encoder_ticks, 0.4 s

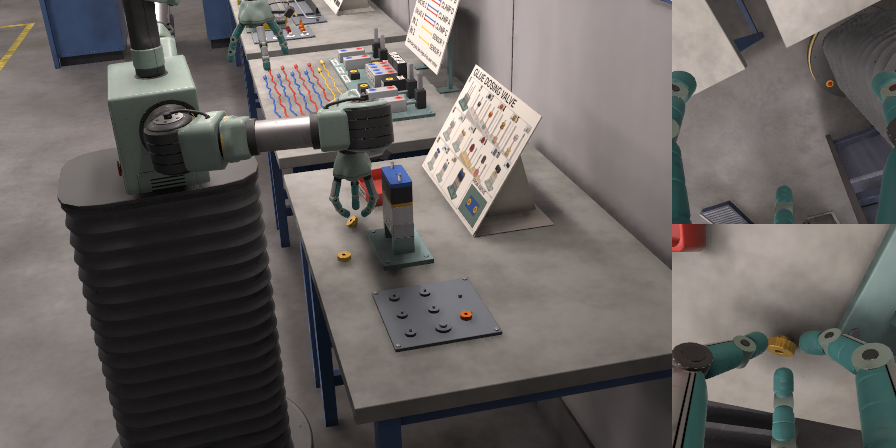R joints 94 22 -105 112 -119 91 -10, 427 -57 45, 1 0 -100, -30 -96 0, 30, tips 0 -23 146, 20 11 146, -20 11 146. L joints -3 125 28 123 -82 106 -81, 305 337 323, 0 0 -100, 0 -100 0, 142, tips 0 82 147, 71 -41 147, -71 -41 147. Torso joints 355. Base. Camera 21 -1684 864, 19 87 -45, 97 -25 -7
3122,2302,858,3325,697,3087,1932,30,0,-23,146,20,11,146,-20,11,146,2014,3475,2366,3447,1116,3260,1121,142,0,82,147,71,-41,147,-71,-41,147,355,0,0,2048

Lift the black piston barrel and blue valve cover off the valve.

3226,2324,951,3340,760,3211,2169,93,0,-57,146,49,29,146,-49,28,146,2014,3475,2366,3447,1116,3259,1121,142,0,82,147,71,-41,147,-71,-41,147,355,0,0,2048
